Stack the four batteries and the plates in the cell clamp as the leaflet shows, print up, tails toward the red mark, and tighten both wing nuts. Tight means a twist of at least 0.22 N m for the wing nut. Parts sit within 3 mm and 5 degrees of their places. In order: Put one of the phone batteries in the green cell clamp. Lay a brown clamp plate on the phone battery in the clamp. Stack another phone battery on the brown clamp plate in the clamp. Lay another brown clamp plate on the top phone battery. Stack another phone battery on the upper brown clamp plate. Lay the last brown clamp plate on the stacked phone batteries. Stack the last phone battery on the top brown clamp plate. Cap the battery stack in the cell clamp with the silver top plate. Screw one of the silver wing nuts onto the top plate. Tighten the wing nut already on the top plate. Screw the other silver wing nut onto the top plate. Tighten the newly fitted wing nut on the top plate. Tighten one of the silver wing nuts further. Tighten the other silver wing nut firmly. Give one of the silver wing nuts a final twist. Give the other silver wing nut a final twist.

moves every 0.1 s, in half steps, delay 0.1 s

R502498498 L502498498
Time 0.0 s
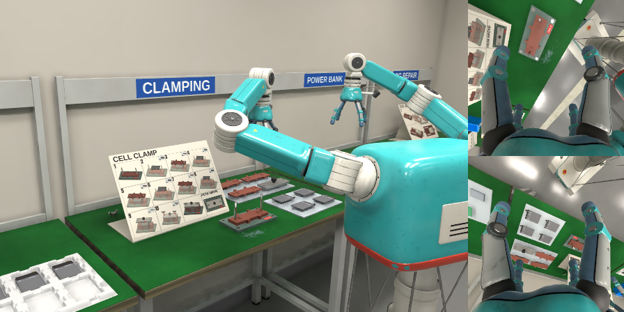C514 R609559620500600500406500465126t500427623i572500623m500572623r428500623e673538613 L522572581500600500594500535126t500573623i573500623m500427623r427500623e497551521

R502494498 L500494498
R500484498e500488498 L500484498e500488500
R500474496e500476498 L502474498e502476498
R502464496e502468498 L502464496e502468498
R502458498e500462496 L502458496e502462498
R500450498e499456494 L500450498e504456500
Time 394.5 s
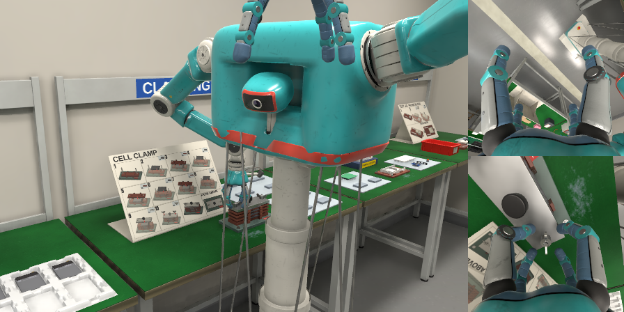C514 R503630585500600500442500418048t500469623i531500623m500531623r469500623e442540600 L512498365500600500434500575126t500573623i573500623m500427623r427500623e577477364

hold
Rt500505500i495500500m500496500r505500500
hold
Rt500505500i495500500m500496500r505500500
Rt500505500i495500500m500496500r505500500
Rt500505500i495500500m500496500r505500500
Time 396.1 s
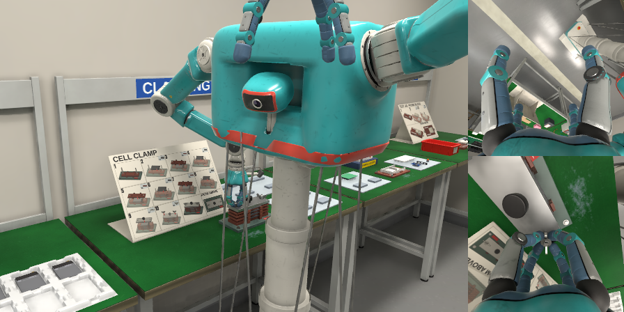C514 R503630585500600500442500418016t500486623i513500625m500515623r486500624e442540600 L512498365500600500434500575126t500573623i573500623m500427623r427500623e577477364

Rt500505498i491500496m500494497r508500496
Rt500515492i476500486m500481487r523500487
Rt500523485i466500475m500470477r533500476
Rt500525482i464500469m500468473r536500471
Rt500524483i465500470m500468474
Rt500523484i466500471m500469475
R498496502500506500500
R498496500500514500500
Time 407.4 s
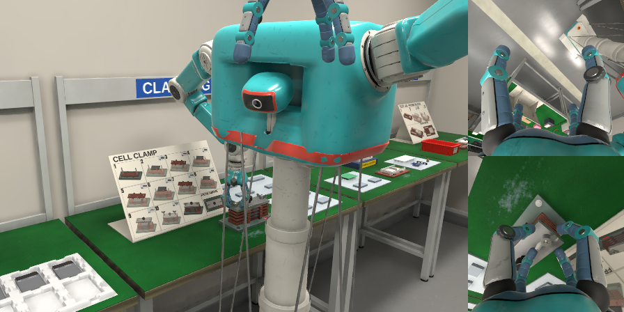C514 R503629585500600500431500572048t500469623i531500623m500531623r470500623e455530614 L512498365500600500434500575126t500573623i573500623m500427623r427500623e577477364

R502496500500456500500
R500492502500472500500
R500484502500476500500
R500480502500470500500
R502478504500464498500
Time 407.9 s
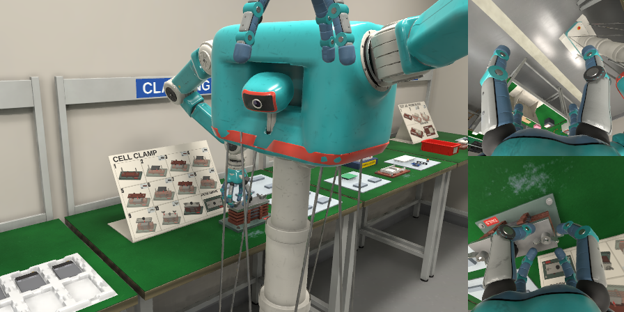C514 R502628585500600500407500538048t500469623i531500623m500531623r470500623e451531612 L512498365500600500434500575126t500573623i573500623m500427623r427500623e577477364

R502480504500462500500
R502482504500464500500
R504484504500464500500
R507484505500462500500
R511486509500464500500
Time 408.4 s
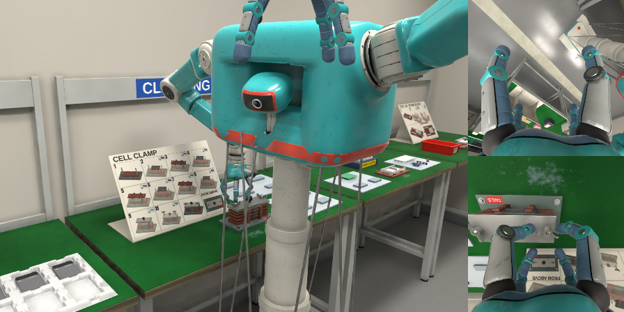C514 R503623586500600500400500503048t500469623i531500623m500531623r470500623e449529611 L512498365500600500434500575126t500573623i573500623m500427623r427500623e577477364

R515488512500464500500
R517490512500462500500e497510494
R517490512500462500500
R515492512500464500500
R518494516500464500500
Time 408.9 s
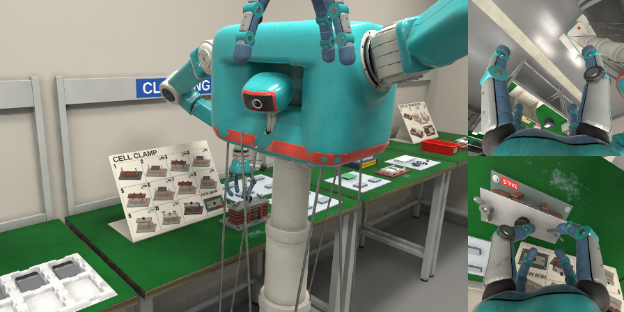C514 R507621589500600500405500468048t500469623i531500623m500531623r470500623e448530610 L512498365500600500434500575126t500573623i573500623m500427623r427500623e577477364

R520496518500464500500
R522498520500462500500
R524498520500462500500
R526496519500464500500
R528496521500464500500
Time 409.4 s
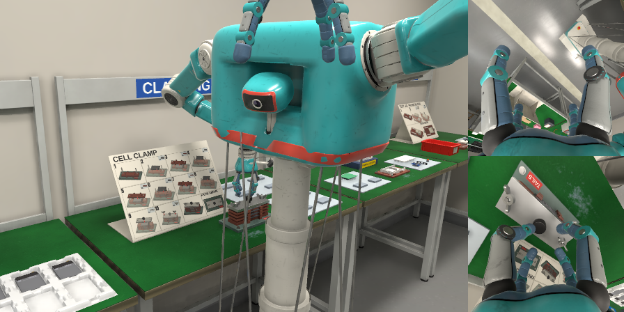C514 R512621594500600500423500436048t500469623i531500623m500531623r470500623e450533610 L512498365500600500434500575126t500573623i573500623m500427623r427500623e577477364

R526498521500464500500e521508508
R524498520500462500500
R522496520500464500500
R522496520500464500500e517508504
R522498520502462500500e521498512
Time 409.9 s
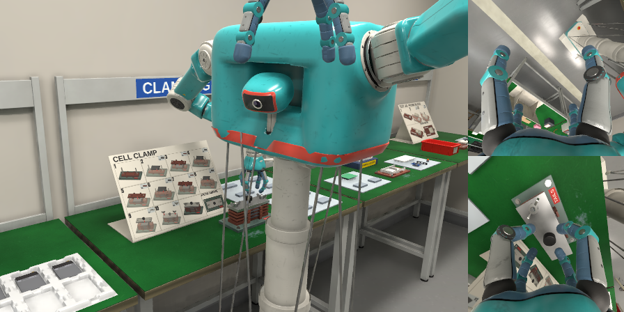C514 R519620599500600499450500413048t500469623i531500623m500531623r470500623e454536611 L512498365500600500434500575126t500573623i573500623m500427623r427500623e577477364

R520500518500462500500
R520502516500464500500
R520506516500464500500
R518510514500464500500e521504506
R513510513500464500500
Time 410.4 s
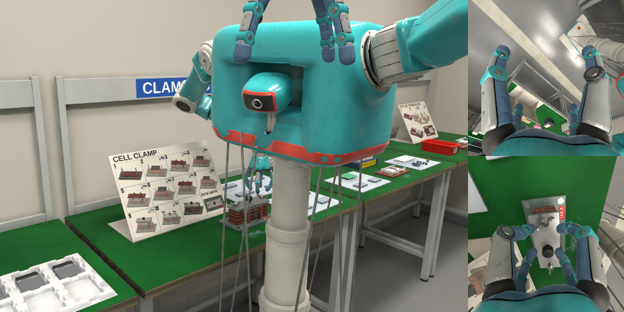C514 R525622604500600500484500401048t500469623i531500623m500531623r470500623e459539611 L512498365500600500434500575126t500573623i573500623m500427623r427500623e577477364

R511510511500462500500
R507512505500462500500
R502514502500462500500
R502516500500464500500e508506499
R502514502500468500500
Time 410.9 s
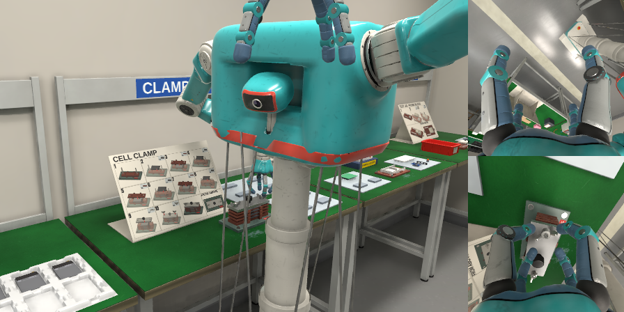C514 R528626606500600500520500402048t500469623i531500623m500531623r470500623e462542611 L512498365500600500434500575126t500573623i573500623m500427623r427500623e577477364

R502510504500476500500e506504501
R500506502500484500500
R500500500
hold
hold
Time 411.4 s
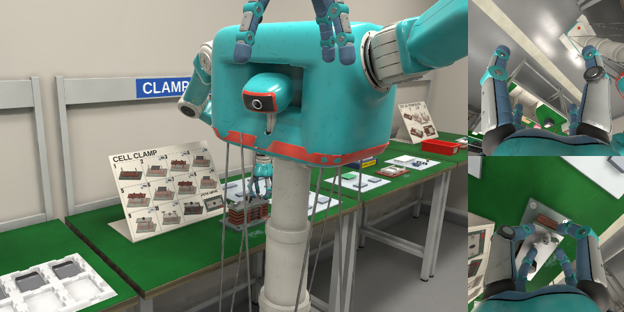C514 R528629607500600500539500408048t500469623i531500623m500531623r470500623e463543611 L512498365500600500434500575126t500573623i573500623m500427623r427500623e577477364

hold
hold
R500500500
R500502500
R500504500
R500504500
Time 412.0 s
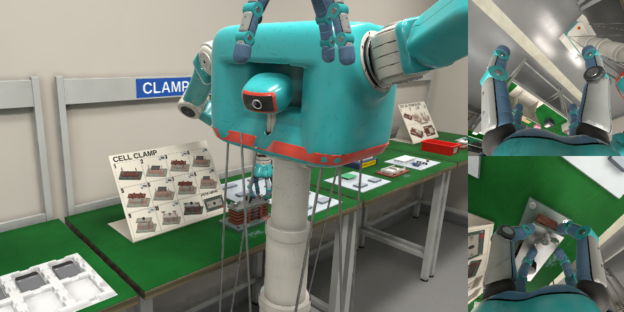C514 R528629606500600500538500408048t500469623i531500623m500531623r470500623e463543611 L512498365500600500434500575126t500573623i573500623m500427623r427500623e577477364

hold
R500498502
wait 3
Rt500505500i494500500m500495500r505500500
hold
Rt500505500i494500500m500495500
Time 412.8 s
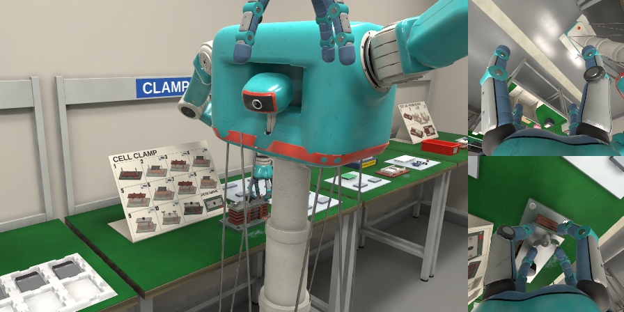C514 R528630607500600500538500408048t500469623i530500623m500530623r470500623e463543610 L512498365500600500434500575126t500573623i573500623m500427623r427500623e577477364

Rt500505500i494500500m500495500r505500500
Rt500505500i494500500m500495500r505500500
Rt500505500i494500500m500495500
Rt500505500i494500500m500495500r505500500
Rt500505500i494500500m500495500r505500500
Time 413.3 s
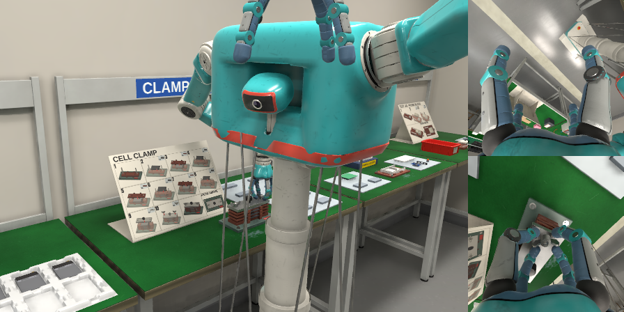C514 R528630607500600500538500408030t500479623i520500624m500522623r478500623e463543610 L512498365500600500434500575126t500573623i573500623m500427623r427500623e577477364

Rt500505500i494500500m500495500r505500500
Rt500505500i494500500m500495500r505500500
Rt500505500i494500499m500494500r505500500
Rt500505500i498500499m500494500r505500500
Rt500501500m500494500r505500500
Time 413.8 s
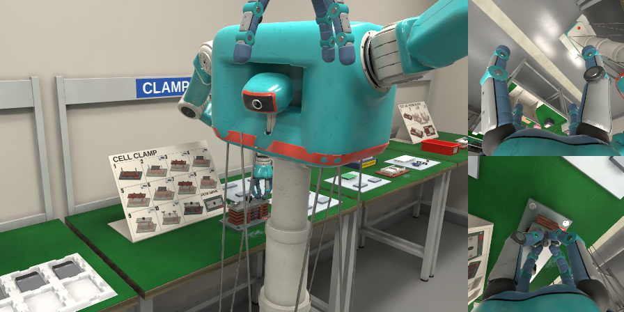C514 R528630607500600500538500408016t500486624i513500624m500515624r484500623e463543610 L512498365500600500434500575126t500573623i573500623m500427623r427500623e577477364

Rt500506497i490500496m500492496r507500497
Rt500515490i477500486m500479486r520500487
Rt500520487i471500480m500473480r526500481
Rm500474482r525500483
Rt500520487i470500478m500472479r528500480
Rt500522485i468500475m500469476r531500477
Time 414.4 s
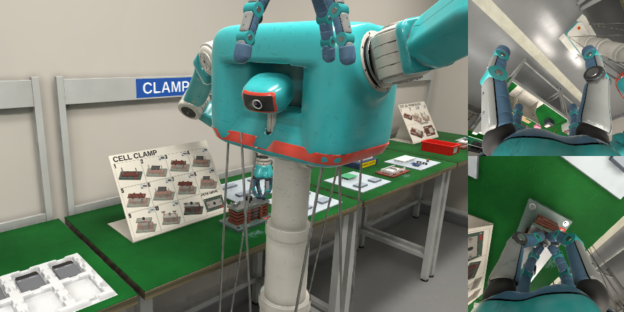C514 R528630607500600500538500408010t500488623i511500623m500512623r487500623e464543610 L512498365500600500434500575126t500573623i573500623m500427623r427500623e577477364

Rt500525482i466500471m500467472r533500473
hold
Rt500524483
Ri466500472m500466472r534500472
R498494498500504500500
R498494498500514500500
R498494498500526500500
R498496498500536500500
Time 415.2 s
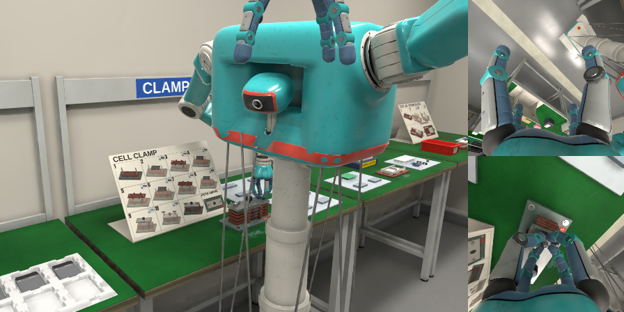C514 R528630607501600500531500405010t500489622i511500623m500512623r487500622e464543611 L512498365500600500434500575126t500573623i573500623m500427623r427500623e577477364

R500496498500542500500
R500494498500546500500t500521485i468500475m500469475r529500477
R500494498500546500500t500522484i467500473m500468474r530500476
R500496500500548500500t500524483i466500472m500467472r531500475
R500498500500494500500
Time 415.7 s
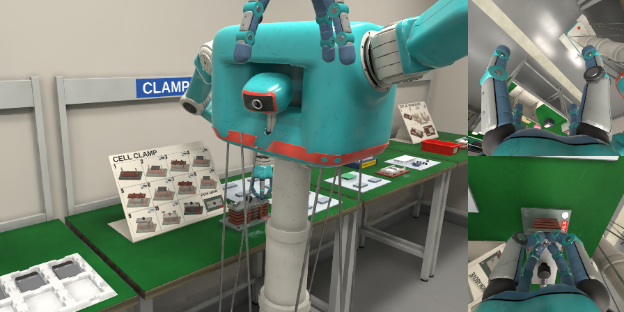C514 R528630607501600500492500400009t500489622i510500623m500511622r489500622e465540613 L512498365500600500434500575126t500573623i573500623m500427623r427500623e577477364

R500498500500474500500
L500498500
hold
hold
R500496500500506500500
R500496500500510500500
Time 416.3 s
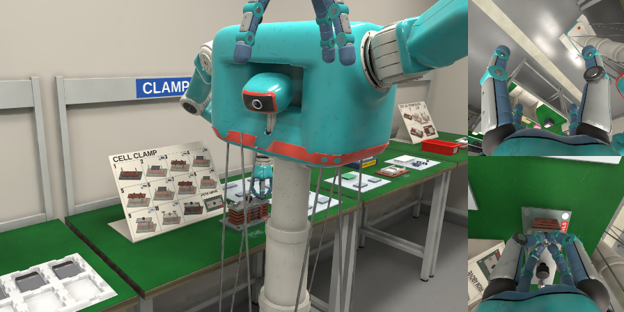C514 R528631607501600500500500400009t500489622i510500623m500511622r489500621e465540613 L512499365500600500434500575126t500573623i573500623m500427623r427500623e577477364

R500496500500510500500
R500494500500510500500
Rr529500476
hold
hold
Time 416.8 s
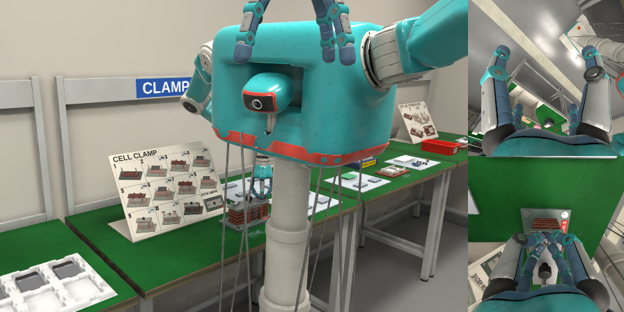C514 R528630607501600500494500400009t500489622i510500623m500511622r489500621e466540614 L512499365500600500434500575126t500573623i573500623m500427623r427500623e577477364

hold
hold
R500492500
R500490500
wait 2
R500498500500500500500 L500496498
hold
L500496500
hold
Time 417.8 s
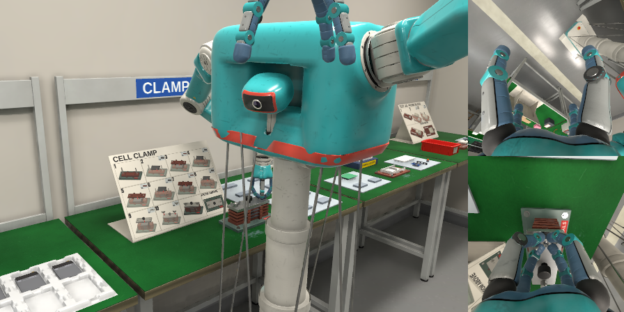C514 R528630607501600500495500400009t500489622i510500623m500511622r490500621e466540614 L512498364500600500434500575126t500573623i573500623m500427623r427500623e577477364

Rm501467472r529499477
Rt500513492i481500488m501481488r516500490
Rt500501500i499500500m500499500r501500500
Rt500499500i501500500m500501500r499500500
Rt500498500i502500500m500502500r498500500
Rt500497499i503500499m500503499r497500499
Rt500492500i511500500m500508500r491500501
Rt500484500i522500500m500516500r479500501
Ri524500499r475500501
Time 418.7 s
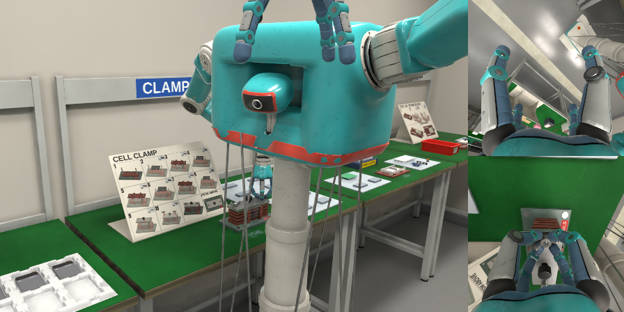C514 R528631607501600500494500400024t500481623i516500622m500518623r484500621e466540614 L512498364500600500434500575126t500573623i573500623m500427623r427500623e577477364

Ri521500499r478500500
Ri506500500r494500500
Ri498500501r503500501
Ri494500501r506500501
hold
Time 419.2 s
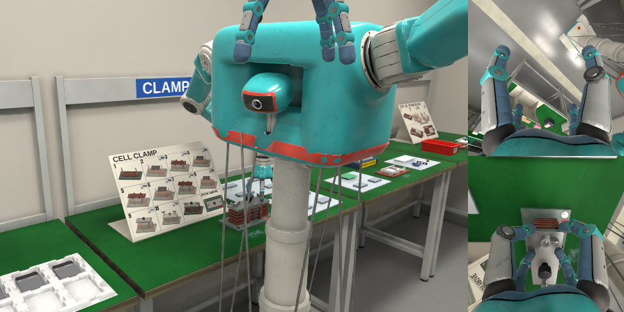C514 R528630607501600500494500400047t500470623i534500623m500530623r466500623e466540614 L512498364500600500434500575126t500573623i573500623m500427623r427500623e577477364

Rr503500500
Rr502500500
Rr502500500
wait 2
R500482498500504500500
R500468498500506502500
R498460500500506502500r499500500
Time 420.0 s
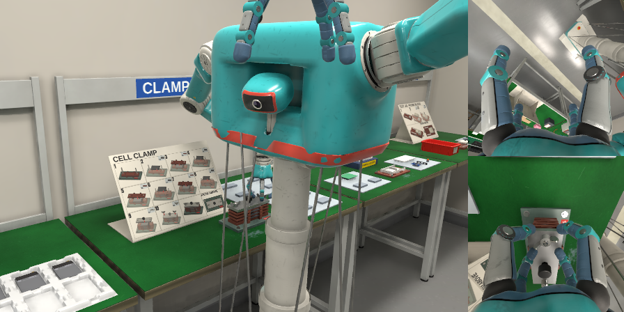C514 R528629606501600500493500400047t500470623i531500623m500530623r470500623e465539614 L512498364500600500434500575126t500573623i573500623m500427623r427500623e577477364

R494462497500508502500
R483464488500510500500
R471470477500510500500
R465482474500508500500
R465492472500508500500
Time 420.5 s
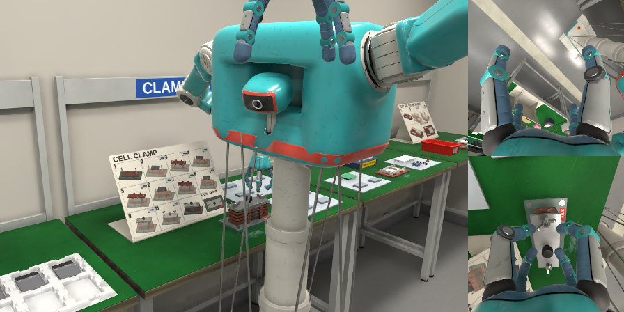C514 R524620604500600500485500401047t500470623i531500623m500530623r469500623e461532616 L512498365500600500434500575126t500573623i573500623m500427623r427500623e577477364

R467496471498508500500
R465496472498506500500
R465498470500506500500
R465498472500506500500
R467498471500506500500
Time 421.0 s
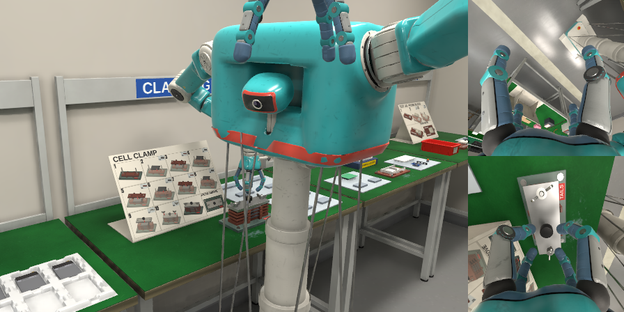C514 R514619595500600500478500402047t500470623i531500623m500530623r469500623e454529614 L512498365500600500434500575126t500573623i573500623m500427623r427500623e577477364

R467500471500508500500
R465504470500508500500
R467512471500508502500
R476522478500508502500
R487530487500508500500
